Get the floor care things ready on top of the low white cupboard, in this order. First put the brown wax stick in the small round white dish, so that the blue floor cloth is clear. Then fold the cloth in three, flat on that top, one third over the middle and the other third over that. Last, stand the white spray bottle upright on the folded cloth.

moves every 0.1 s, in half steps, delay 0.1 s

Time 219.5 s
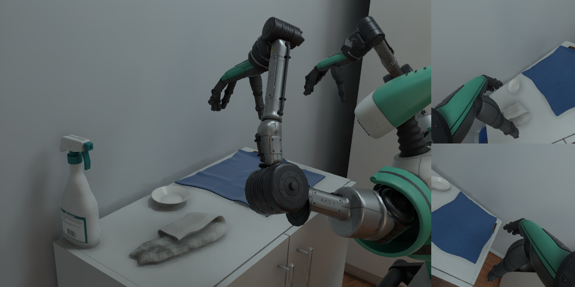C522 R583603606501600500422500563096t515488623i521606624m504606625r487607622l472604602e651602641 L518592535500600499578499438096t515512623i521394624m504394625r487393622l472396602e533609467

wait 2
R500502500e509494500 L500502500e505494491
Re513488500 Le508490483
Re516484501 Le508486479
R500502500e519482502 L500502500e510482478
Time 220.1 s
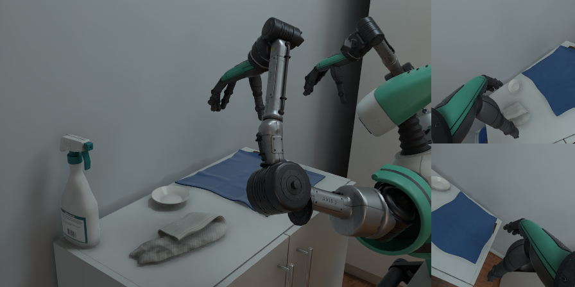C522 R583603607501600500422500563096t515488623i521606624m504606625r487607622l472604602e652601641 L518593535500600499578499438096t515512623i521394624m504394625r487393622l472396602e533608465

Re521478501 Le512478473
Re522476501 Le513476472
Re524472500 Le515474471
Re524474500 L502502499e514474474
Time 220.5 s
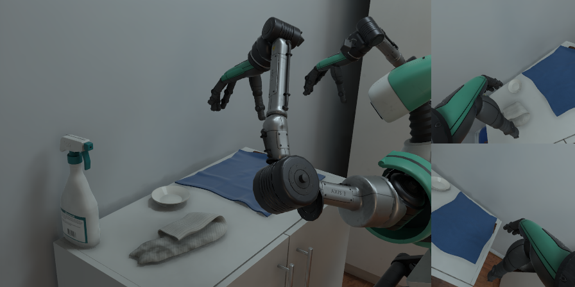C522 R583603607501600501422500563096t515488623i521606624m504606625r487607622l472604602e656596641 L518593535500600499578499438096t515512623i521394624m504394625r487393622l472396602e536603460

Re523472498 Le516470473
R502500499e522474499 Le514472474
Re521470497 Le516470473
Re524464495 Le520464471
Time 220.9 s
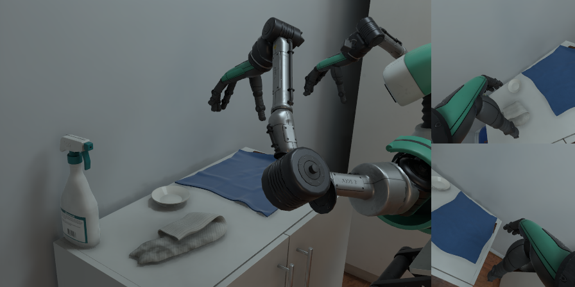C522 R583603606501600501422500563096t515488623i521606624m504606625r487607622l472604602e661590641 L518593535500600499578499438096t515512623i521394624m504394625r487393622l472396602e539597454

Re522468496 L502500499e519466474
R502500499e516476497 L502498499e513474481
R500498500e512480497 Le509480487
Re510484498 Le508484490
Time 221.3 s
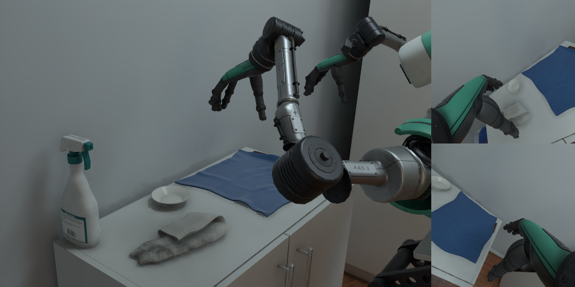C522 R583603606501600501422500563096t515488623i521606624m504606625r487607622l472604602e665583640 L518592535500600499578499438096t515512623i521394624m504394625r487393622l472396602e542590449

R500498500 L500498500
hold
hold
hold
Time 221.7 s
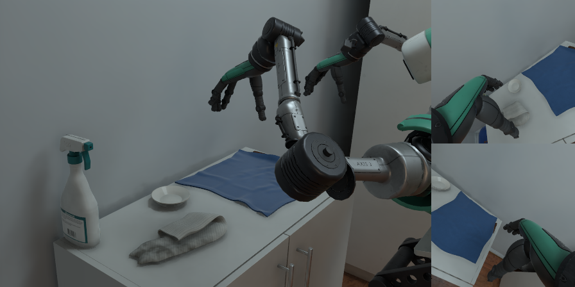C522 R583603606501600501422500563096t515488623i521606624m504606625r487607622l472604602e667582640 L518593535500600499578499438096t515512623i521394624m504394625r487393622l472396602e543588448

hold
L502518514500508500500t500498501i500502501m500502500r500502500l500501501
L503544534500516500500t500493501i500507501m500508500r500508500l500505503
L502564552500522500500t500489501i500511501m500512500r500512500l500508504
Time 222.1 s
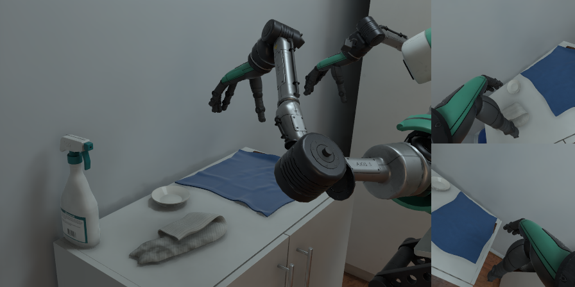C522 R583603606501600501422500563096t515488623i521606624m504606625r487607622l472604602e667581640 L519595537500600499576499435096t515511623i521396625m504395625r487395622l472396603e543589448

L502574561503526501500t500488500i500513500m500512500r500512500l500508504
L503580565503530501500t500488500i500511500m500512500r500512500l501508504e491514513
L504582566500532500500t500488500i500511500m500512500r500512500l501507503
L504582566501530502500t500486500i500512500m500512500r500512500l501511502
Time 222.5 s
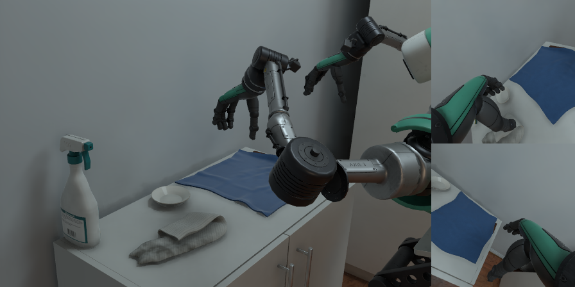C522 R583603606501600501422500563096t515488623i521606624m504606625r487607622l472604602e667581640 L519611550500600499561499421069t515496624i521412625m504411625r488411622l472407608e541592451

L505586568503530501500t500487500i500512500m500512500r500512500l500512501
L503584567503530501500t500489500i500512500m500512500r500512500l499511500
L501584568502530499500t500491500i500505500m500510500r500507500l499510500
L503584567502530499500t500498500i500505500m500505500r500505500l500503500
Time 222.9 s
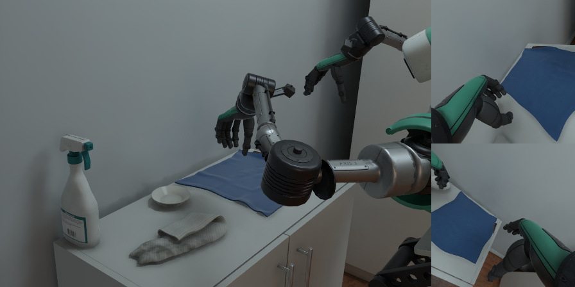C522 R583603606501600501422500563096t515488623i521606624m504606625r487607622l472604602e667581640 L519629565500600499542499409039t515481624i521427626m504426625r488426622l472422609e537596459

L503582567503530501500t500498500i500503500m500503500r500503500l500504500e486522551
L502582565503532501500t500498500l500503500e488522554
L502580561503532501500t501485497i500508498m500505499
L503576549503524501500t500499500i500501500m500501500
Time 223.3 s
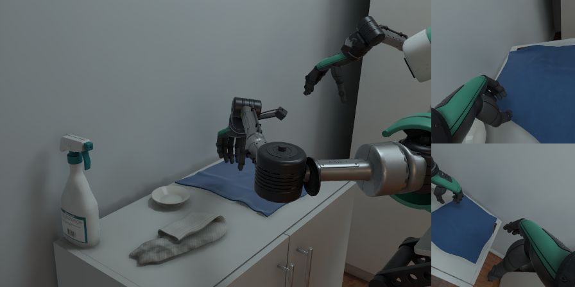C522 R583603606501600501422500563096t515488623i521606624m504606625r487607622l472604602e667581640 L520647579500600499520499402031t515477624i521430625m504431625r488430622l472427610e534601470

L502566537503514501500t500502500m500499500
L500554520t499506501
L501542506
L501524502
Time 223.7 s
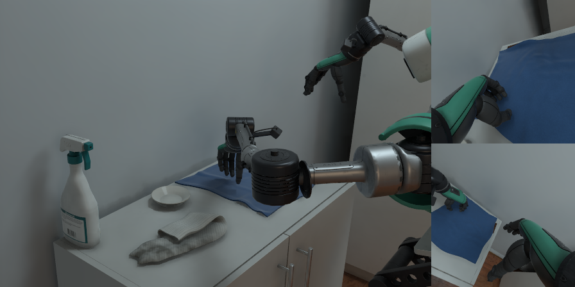C522 R583603606501600501422500563096t515488623i521606624m504606625r487607622l472604602e667581640 L520661585500600500511500401029t515476624i521431625m504431625r488430622l472428610e533607478

L500508500
L500500500
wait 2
L500504500
L500508500
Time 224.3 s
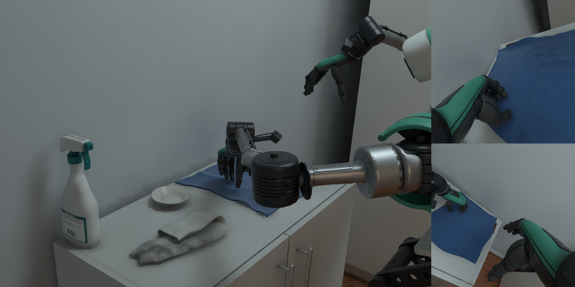C522 R583603606501600501422500563096t515488623i521606624m504606625r487607622l472604602e667581640 L520663586500600500511500401030t515476624i521431625m504431625r488430622l472428610e533609478

L500510500
L500508500
L502508499
L502508499
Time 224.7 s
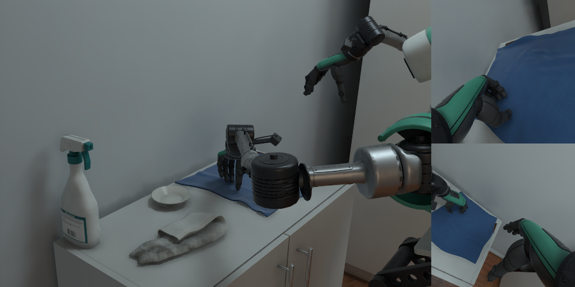C522 R583603606501600501422500563096t515488623i521606624m504606625r487607622l472604602e667581640 L520665586500600500511500401030t515476624i521431625m504431625r488430622l472428610e533610478

L500510500
L500510500
L500498500
L499498498
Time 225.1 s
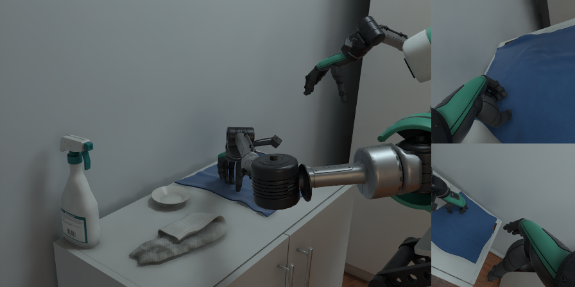C522 R583603606501600501422500563096t515488623i521606624m504606625r487607622l472604602e667581640 L520666586500600501511501401030t515476624i521431625m504431625r488430622l472428610e533610478

Li500499500
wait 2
Lt500500501
L499500498
L492502488
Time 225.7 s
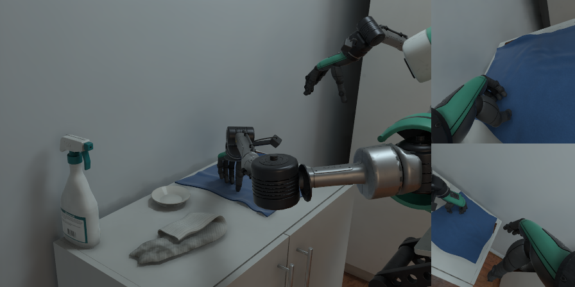C522 R583603606501600501422500563096t515488623i521606624m504606625r487607622l472604602e667581640 L520666586500600500511500401030t515476624i521431625m504431625r488430622l472428610e533610478

L487502477
L484502470
L484502470t500501500i500501500
L485504472
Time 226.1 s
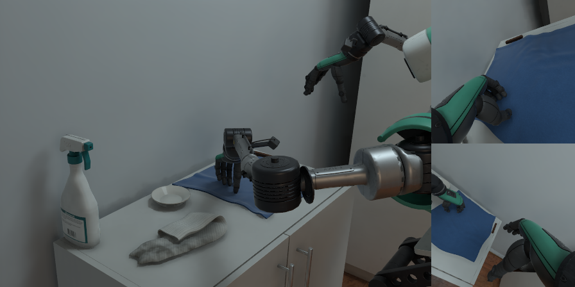C522 R583603606501600501422500563096t515488623i521606624m504606625r487607622l472604602e667581640 L518666582500600501511501401029t515475625i521430625m504430625r488430622l472428610e534610475

L486504475t500502500
L492502484
Lt499503500
hold
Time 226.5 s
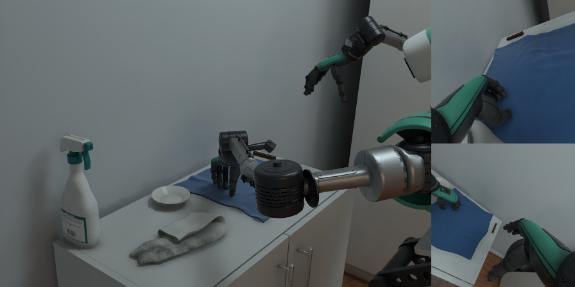C522 R583603606501600501422500563096t515488623i521606624m504606625r487607622l472604602e667581640 L515666577500600501511501401029t515474624i521431625m504430625r488430622l472428610e534610471

Lt499503500
L501496502
L503474505m500501500
L508452516
L518444538501508502500t500499500
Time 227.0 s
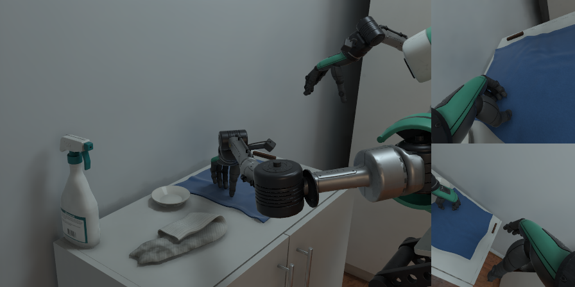C522 R583603606501600501422500563096t515488623i521606624m504606625r487607622l472604602e667581640 L515664577500600500511500401031t515477624i521431625m504431625r488430622l472428610e534610471

L527452558501516506500m500499500
L534466579502524508500m500499500
L539480590502530510500e498494580
L545488596505532511500e503496587
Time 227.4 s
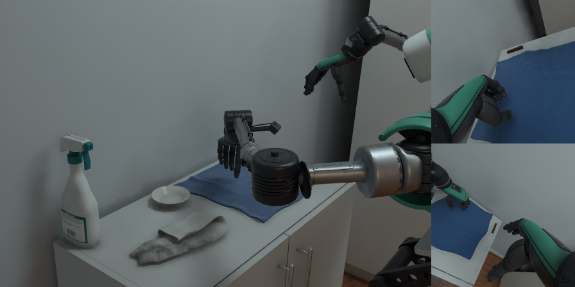C522 R583603606501600501422500563096t515488623i521606624m504606625r487607622l472604602e667581640 L520655589497600501501501400030t515476624i521431625m504431625r488430622l472428610e533608481

L545490598506532513500e511500590
L547492597506532513500e519504593
L547494597505532511500e526504594
L546502595507532510500e532508593
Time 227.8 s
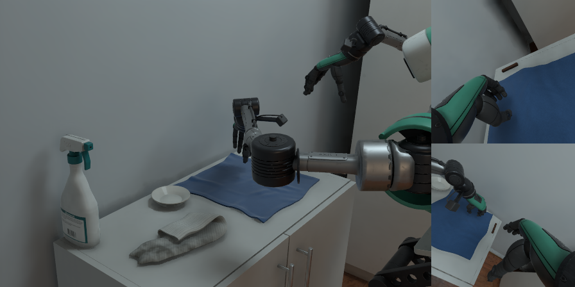C522 R583603606501600501422500563096t515488623i521606624m504606625r487607622l472604602e667581640 L529652610489599506476503403030t515476624i521431625m504430625r488430622l472428610e535607501

L545506596510532511500e538512591
L546508593511530510500e546514589
L544512590509530509500e557514590
L537514580508524507500e562510581
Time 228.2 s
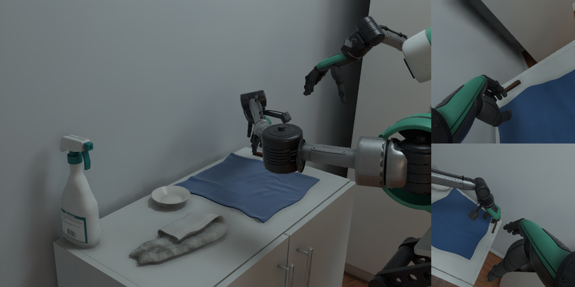C522 R583603606501600501422500563096t515488623i521606624m504606625r487607622l472604602e667581640 L539653630485598514454505411030t515476624i521431625m504430625r488430622l472428610e543610521

L532524564505516506500e561508569
L520530544504508505500e547506549
L510532526e531504530
L503522512e516502515
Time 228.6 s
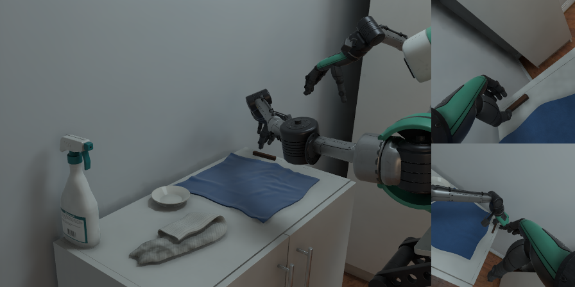C522 R583603606501600501422500563096t515488623i521606624m504606625r487607622l472604602e667581640 L546658645483597519442506419030t515476624i521431625m504430625r488430622l472428610e556611536

hold
hold
hold
L499500498
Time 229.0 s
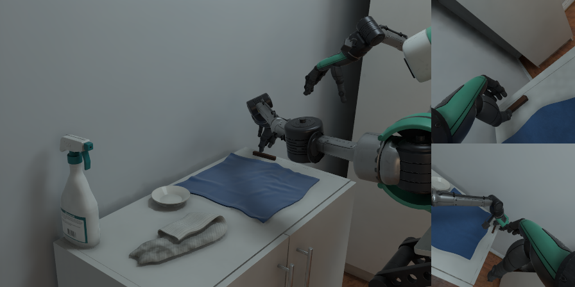C522 R583603606501600501422500563096t515488623i521606624m504606625r487607622l472604602e667581640 L546660646482596520442506419030t515476624i521431625m504430625r488430622l472428610e558611538

L499504498
L498508496
L500508496
L500508496
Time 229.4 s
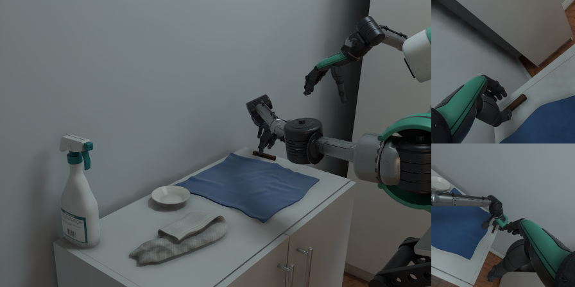C522 R583603606501600501422500563096t515488623i521606624m504606625r487607622l472604602e667581640 L546662646482596520442506419030t515476624i521431625m504430625r488430622l472428610e558612538

L502510495
L500512496
L500512496
L501510497
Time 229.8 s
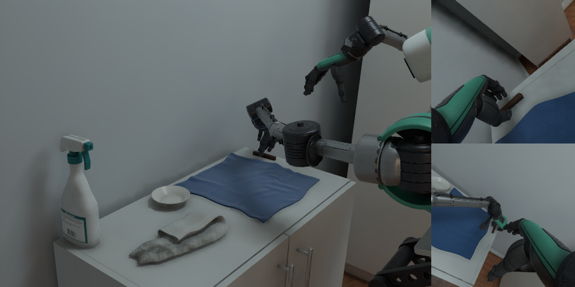C522 R583603606501600501422500563096t515488623i521606624m504606625r487607622l472604602e667581640 L546664645482596520442506419030t515476624i521431625m504430625r488430622l472428610e557613536

L499510498
L499510498
L500510500
L500500500
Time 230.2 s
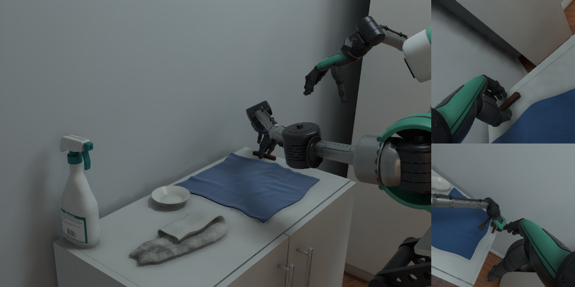C522 R583603606501600501422500563096t515488623i521606624m504606625r487607622l472604602e667581640 L546666645482596520442506419030t514476624i521431625m504430625r488430622l472428610e557614536

hold
hold
hold
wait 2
Lt501498500i500502500m500502500r500502500l500502500
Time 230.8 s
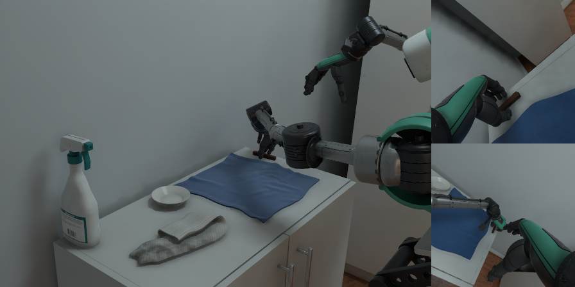C522 R583603606501600501422500563096t515488623i521606624m504606625r487607622l472604602e667581640 L546666645482596520442506419030t515476624i521431625m504430625r488430622l472428610e557614536

Lt500495500i500505500m500505500r500505500l500505500
Li500505500r500505500
Lt500495500i500505500m500505500r500505500l500506500
Lt500496500i500505500m500505500r500505500l500506500
Lt500496500i500505500m500505500r500505500l500506500
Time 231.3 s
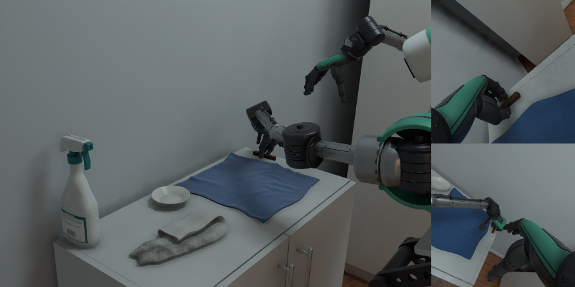C522 R583603606501600501422500563096t515488623i521606624m504606625r487607622l472604602e667581640 L546666645482596520442506419020t515471624i521436625m504436625r488435622l472433610e557614536

Lt500496500i500506500m500505500r500505500l501506500
Lt500496500i500506500m500505500r500505500l501506500
Lt500495500m500505500r500505500l500506500
Lt501500500i500500499m500503500r500505500l500506499
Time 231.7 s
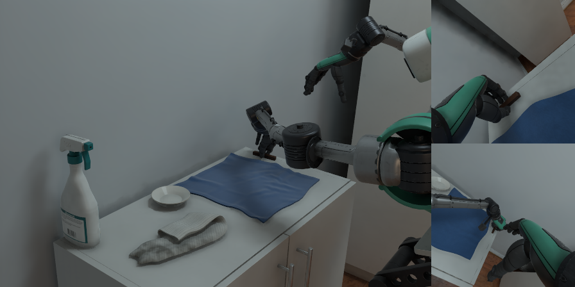C522 R583603606501600501422500563096t515488623i521606624m504606625r487607622l472604602e667581640 L546666645482596520442506419011t515468625i521442626m504442625r488441622l473441610e557614536

Lt501494498i500504498m500501499r500506500
Lt501490497i500506498
Lt501486496i499508498m500502498
Lr500502499
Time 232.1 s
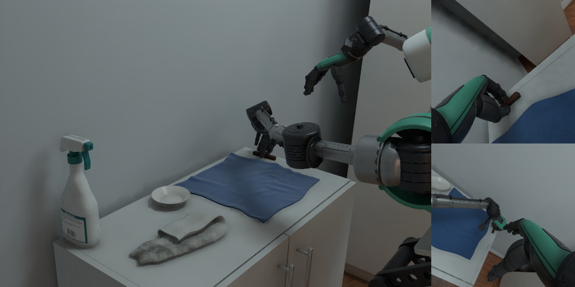C522 R583603606501600501422500563096t515488623i521606624m504606625r487607622l472604602e667581640 L546666645482596520442506419009t515467625i521443626m504442625r487448622l472447609e557614536

Lm500503498r500503499
Li500508497m500503499
hold
hold
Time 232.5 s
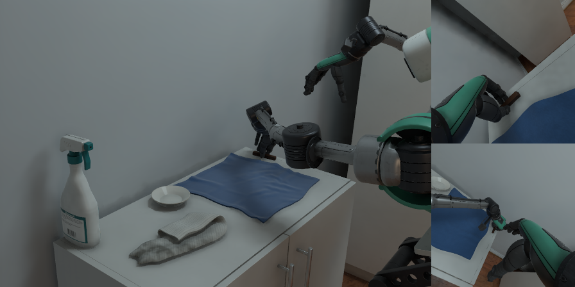C522 R583603606501600501422500563096t515488623i521606624m504606625r487607622l472604602e667581640 L546666645482596520442506419009t515467625i521443626m504443625r487449622l473447609e557614536

L499470498
L495442494
L479430474
L462438451500498500500
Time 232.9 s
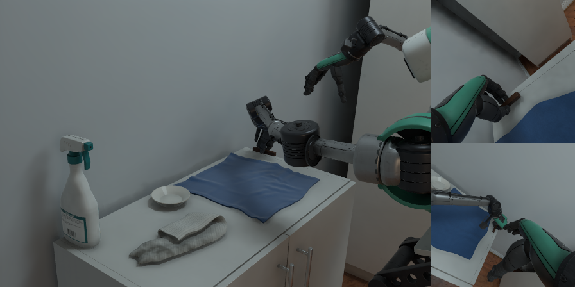C522 R583603606501600501422500563096t515488623i521606624m504606625r487607622l472604602e667581640 L545660644482596520442506419008t514467625i521443626m504443625r487451621l473447609e555612535

L440454433502494499500
L431474422501492497500e444490422
L428486416499492498500e450490422
L428488416500494500500
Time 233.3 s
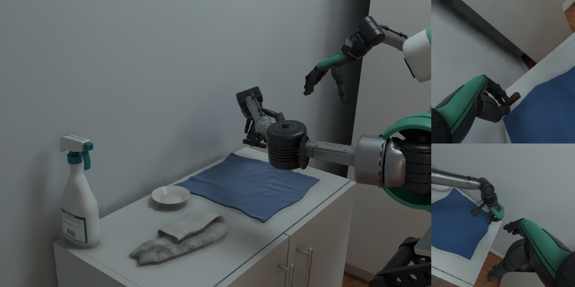C522 R583603606501600501422500563096t515488623i521606624m504606625r487607622l472604602e667581640 L534651631482596520445507417008t514467625i521443626m504443625r487451621l473447609e544609521

L428490416499494498500
L428492416499492498500
L427492419500492500500e480496432
L427494419498494501500e484494437
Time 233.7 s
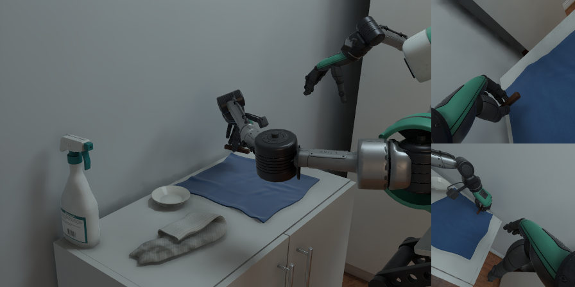C522 R583603606501600501422500563096t515488623i521606624m504606625r487607622l472604602e667581640 L519648614481596520450508414008t514467625i521443626m504443625r487451621l473447609e536609505

L429496418498494501500e487498440
L428500416499492498500e491504442
L425500418499490498500e495502447
L427504419500492500500e496502453
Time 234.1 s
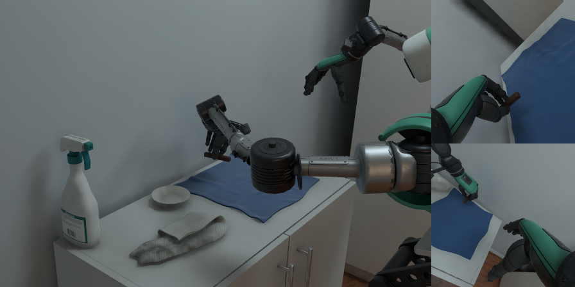C522 R583603606501600501422500563096t515488623i521606624m504606625r487607622l472604602e667581640 L504648596480596518454508411008t514467625i521443626m504443625r487451621l473447609e533608491

L427506419498492501500
L427504419498492501500
L428502421500492500500
L431506422500492500500
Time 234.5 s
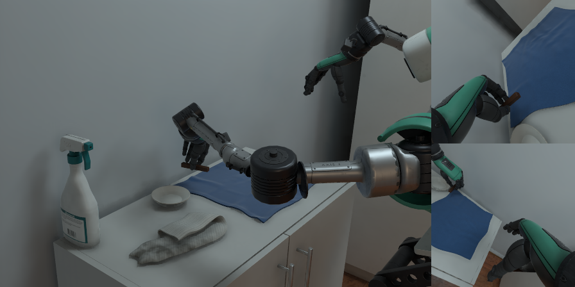C522 R583603606501600501422500563096t515488623i521606624m504606625r487607622l472604602e667581640 L488648579479596517460507409008t514467625i521443626m504443625r487451621l473447609e533609482

L439514431498492501500
L451524446e500502491
L471534467e500504496
L487536486500498500500
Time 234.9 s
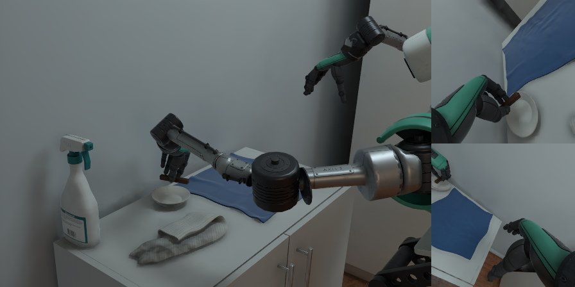C522 R583603606501600501422500563096t515488623i521606624m504606625r487607622l472604602e667581640 L475652564478596516464507407008t514467625i521443626m504443625r487451621l473447609e533610478

L498526496
hold
hold
hold
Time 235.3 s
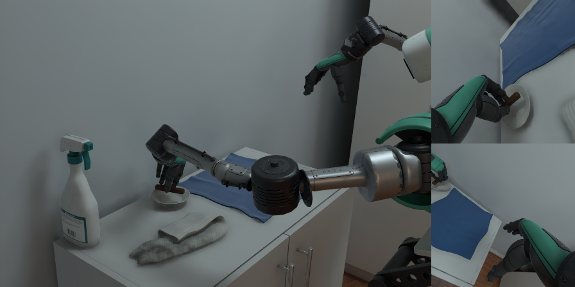C522 R583603606501600501422500563096t515488623i521606624m504606625r487607622l472604602e667581640 L473657563478596516465507407008t514467625i521443626m504443625r487451621l473447609e533612477

hold
L500502500
L501506502
L502508504
L502510504
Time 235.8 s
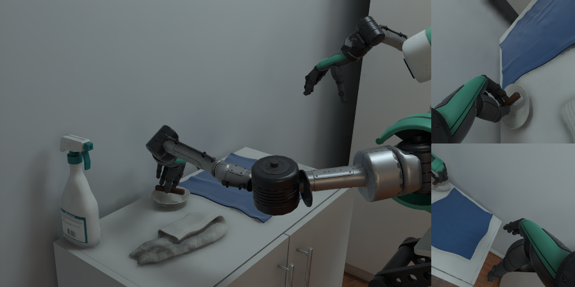C522 R583603606501600501422500563096t515488623i521606624m504606625r487607622l472604602e667581640 L473658563478596516465507407008t514467625i521443626m504443625r487451621l473447609e533612478

L502510504
L502510504
L501510502
L501510502
